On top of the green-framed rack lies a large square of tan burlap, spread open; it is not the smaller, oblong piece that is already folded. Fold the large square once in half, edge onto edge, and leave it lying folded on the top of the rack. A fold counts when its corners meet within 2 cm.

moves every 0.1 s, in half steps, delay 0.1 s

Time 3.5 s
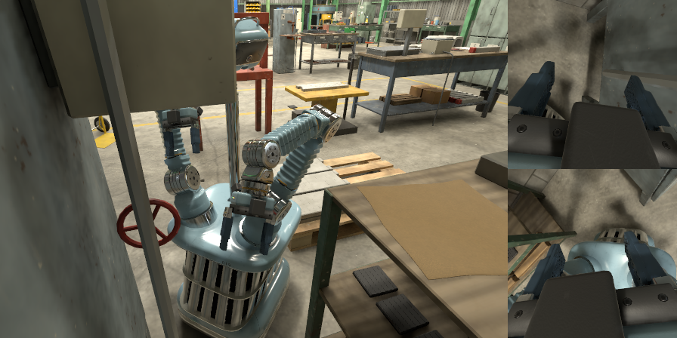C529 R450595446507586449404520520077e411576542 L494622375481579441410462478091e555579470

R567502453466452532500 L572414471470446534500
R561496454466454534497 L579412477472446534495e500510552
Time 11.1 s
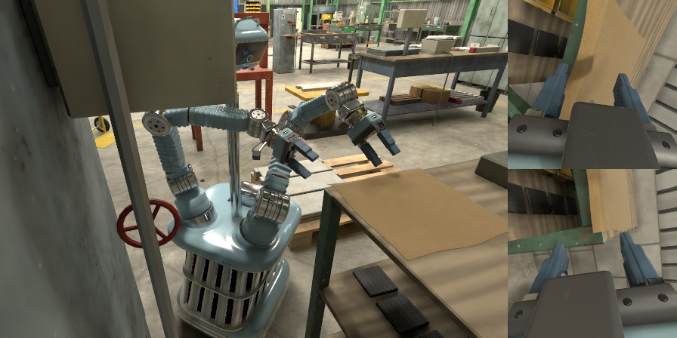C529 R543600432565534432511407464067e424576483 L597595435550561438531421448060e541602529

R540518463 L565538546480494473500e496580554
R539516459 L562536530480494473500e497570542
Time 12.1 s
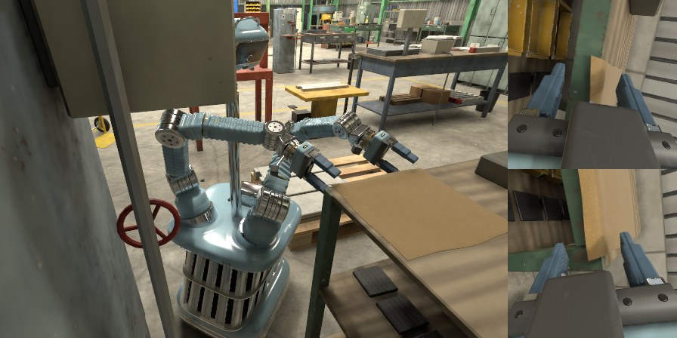C529 R554605419565534432511407464067e437582471 L616605438565535432512408464067e542618540

hold
hold
hold
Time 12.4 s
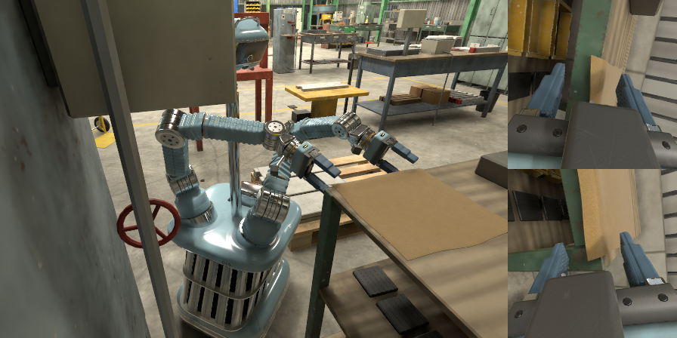C529 R554604419565534432511407464067e437582471 L616605438565535432512408464067e542618540

R501496488 L501494490
R505496480500500500484 L505492480500498500484
R505494482 L505492482
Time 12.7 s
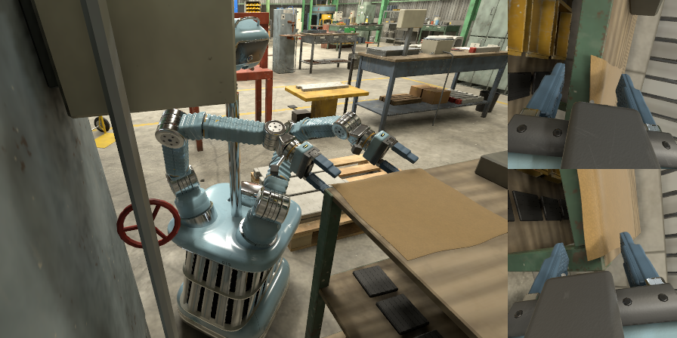C529 R554604418565534432511407464067e437582470 L616605437565535432512408464067e542618540

R500492494500500500464 L502492494500500500466
R496490506 L498490504
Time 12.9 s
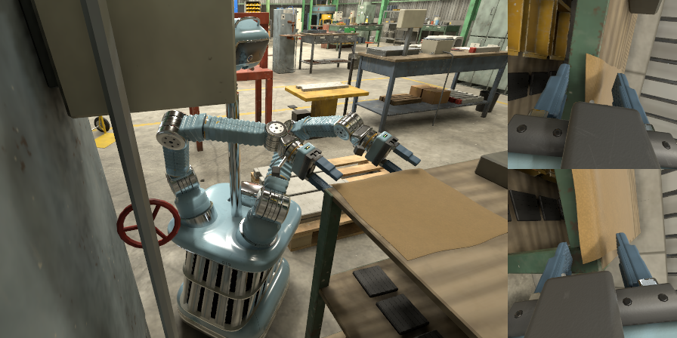C529 R555604416565534432511407464051e438583469 L617604435565535433512408464050e542615538

R493490515498500500472 L496490506500500498472
R493492517 L495490508
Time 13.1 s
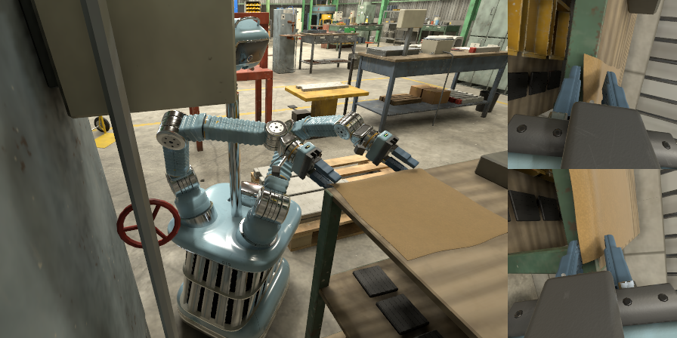C529 R555603416565534432511407464030e438583470 L617604435565535433512408464029e543615538

R495494512 L495492508500500500500
hold
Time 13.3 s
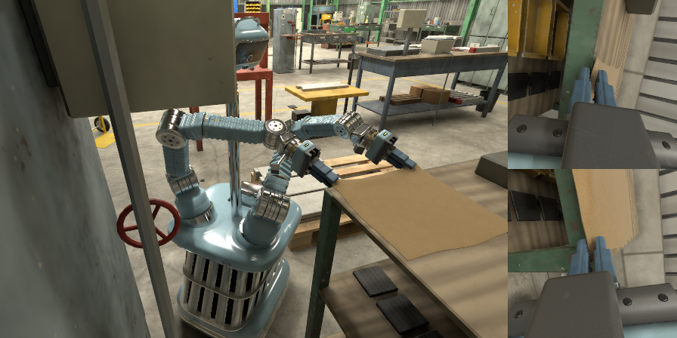C529 R554603418565534432511407465010e437582471 L616603436565535433512408464008e542615538

hold
hold
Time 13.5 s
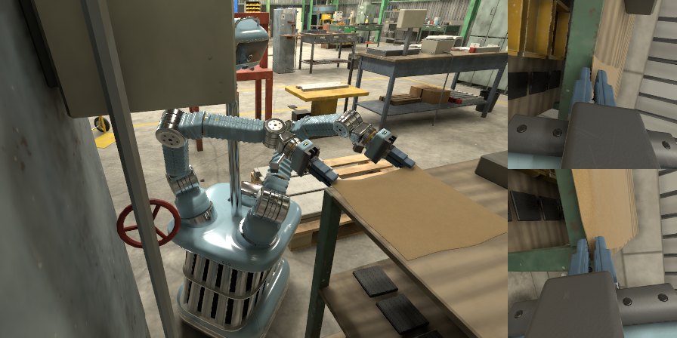C529 R554603419565534432511407465010e437582471 L616602436565535433512408464008e542616539

R498496500500500500490 L498496500500500500492
hold
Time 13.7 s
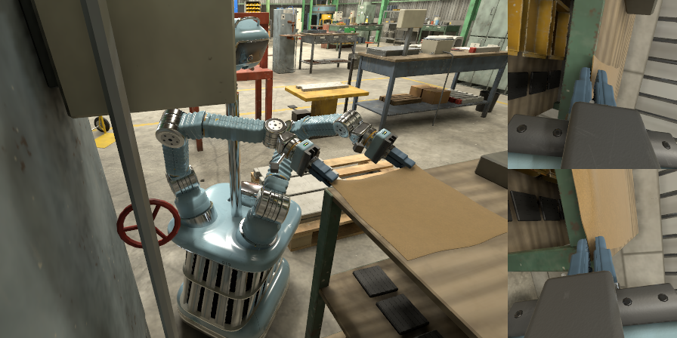C529 R554603419565534432511407465010e437582471 L616603436565535433512408464008e542616539

hold
hold
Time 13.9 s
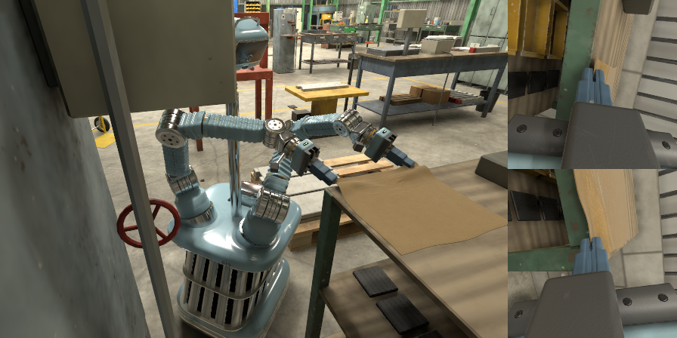C529 R554602419565534432511407465002e437582471 L616602436565534432512407464002e542616539

R498496500 L500502500
R498494500
R498492502 L500500502
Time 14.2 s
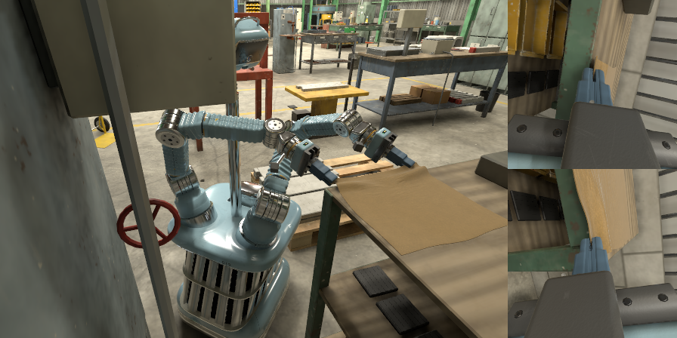C529 R554602419565534432511407465002e437582471 L616602436565534432512407465002e542616539

R498492502 L498496502
R497486508 L497490508
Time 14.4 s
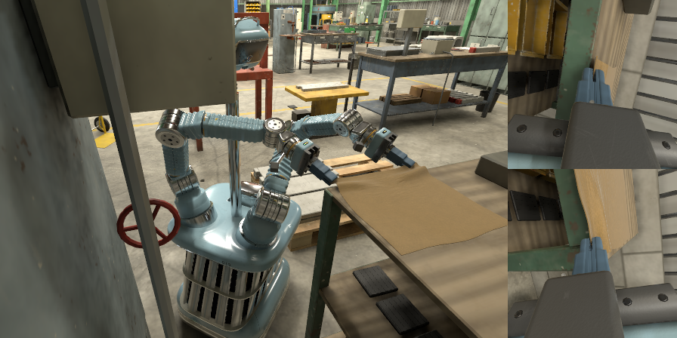C529 R554602419565534432511407465002e437582471 L616602436565534432512407465002e542616539

R495476514502500500500 L491480517504500500500
R494464524504500500500 L488468529506500502500
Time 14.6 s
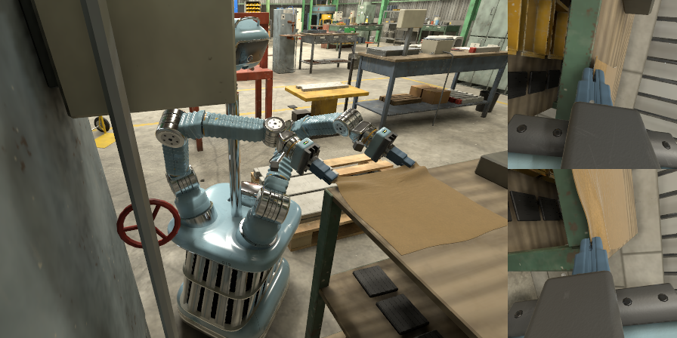C529 R554601419565534432511407465002e437582472 L616601437565535433512408464002e542616539

R492456533506500502500 L485458537512500503500
R489448539508500501500 L485450541516500505500e501482488
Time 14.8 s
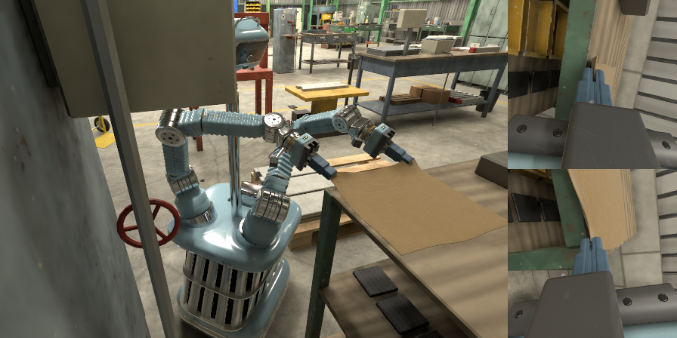C529 R554598421565535433511408463002e436581473 L615598440565536433512408462002e541615539

R487442541510500503500 L485442543522500506500e503468480
R488440533510500503500 L488436535526500506500e504452466
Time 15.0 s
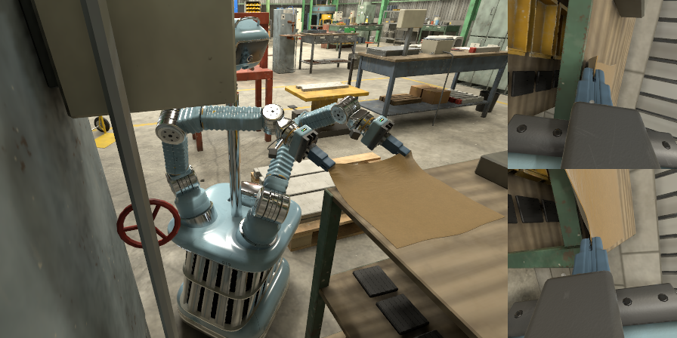C529 R553593425565537433512409461002e436580475 L614594444564541435514411457002e541614538

R493434521510500503500 L491430521526500506500e505436452
R496438504510500503500 L496434504522500506500e508436445
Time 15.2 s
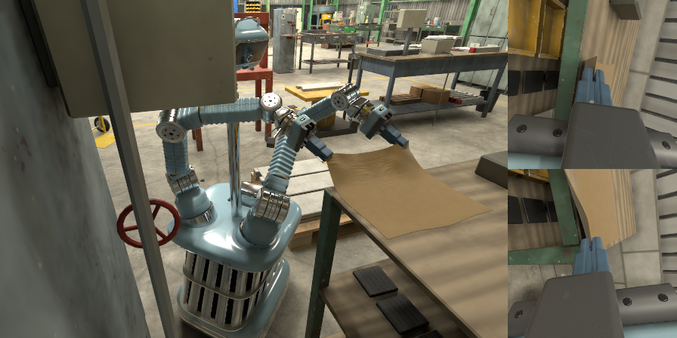C529 R552587429564540435513410458002e436579476 L612588448563548439516415449002e542609535

R501444490508500501500 L499444492516498505500e511444449
R503458486 L501456486510498501500
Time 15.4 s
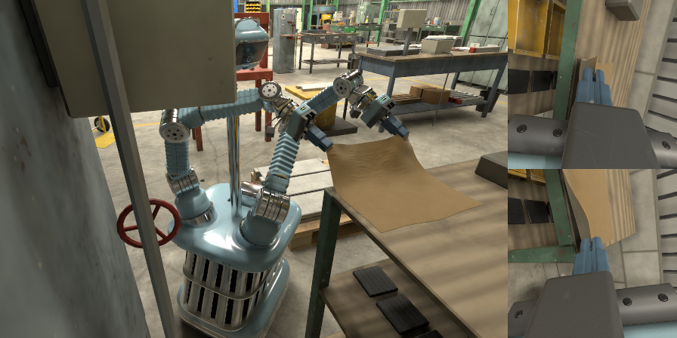C529 R551581430564544437514412454002e438580476 L612581449562555443518420442002e542603529

R503468486 L503468486
R501480492500500500500 L501478490502500500500
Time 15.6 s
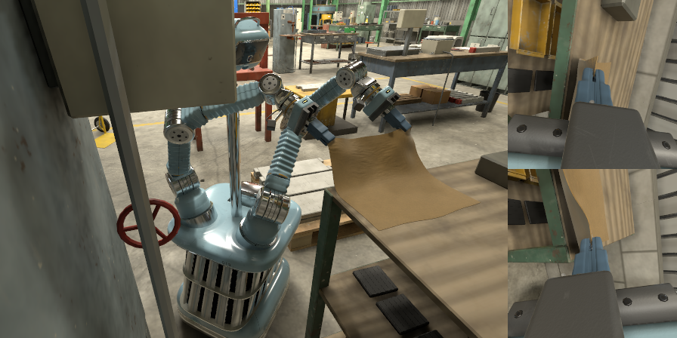C529 R552576428564545437515413452002e441581475 L612577447561558446519423439002e543598525

L500488496
R498496500
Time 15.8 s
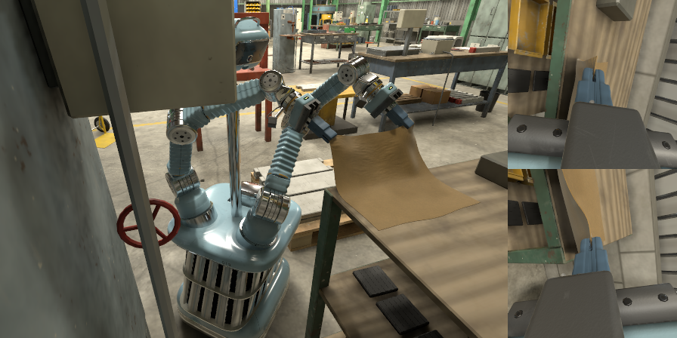C529 R552574427564545437515413452002e443581475 L613574446561558447519423439002e544597523

hold
hold
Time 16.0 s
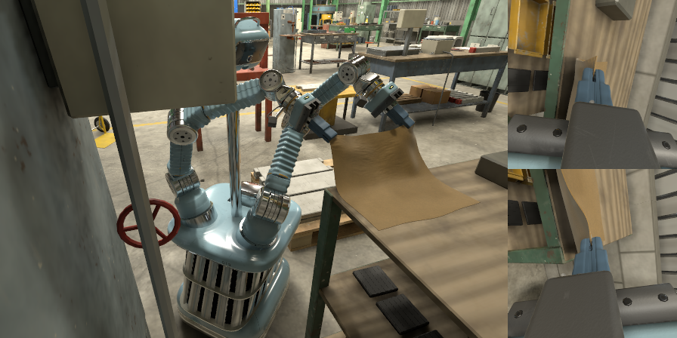C529 R552574427564545437515413452002e443581475 L613574446561558447519424438002e544596523

hold
R505500482 L505500484
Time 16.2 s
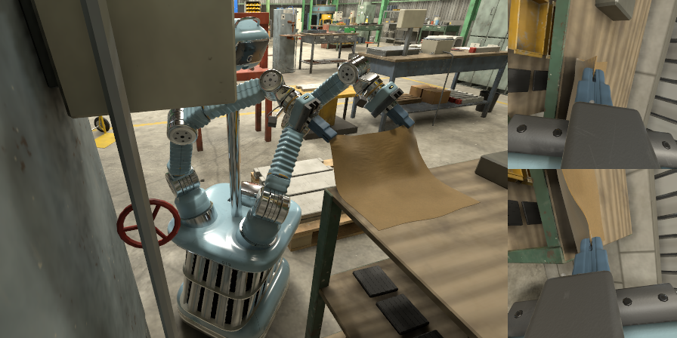C529 R552574427564545437515413453002e443581475 L613574446561558447519424438002e544596523

R509502461 L510502465498500498500
R516508439498500498500 L516508443494500498500
